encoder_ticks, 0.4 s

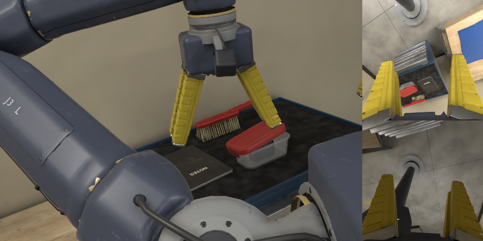R joints 107 33 -74 120 -113 132 -145, 429 -124 1255, 0 0 -100, 16 -99 0, 110. L joints 123 48 -77 137 -88 120 -118, 301 207 1285, 0 0 -100, -16 99 0, 110. Camera -229 235 1541, 92 6 -39, 0 -99 -14
3262,2425,1210,3408,767,3545,394,110,3449,2594,1171,3606,1045,3418,711,110

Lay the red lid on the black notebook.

3261,2425,1210,3407,767,3544,394,110,3429,2586,1143,3579,1008,3414,747,110
